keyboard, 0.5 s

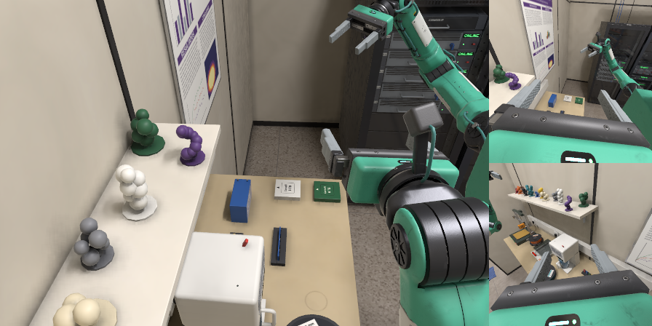R 244 433 979, -74 30 -61, -65 -7 76, 75. L 155 328 423, -4 20 98, 99 11 2, 110. Camera 1158, -3 65 76, 100 5 0

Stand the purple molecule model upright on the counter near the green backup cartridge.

R> a64 f50 s6 k5 e8 j1 L> s1
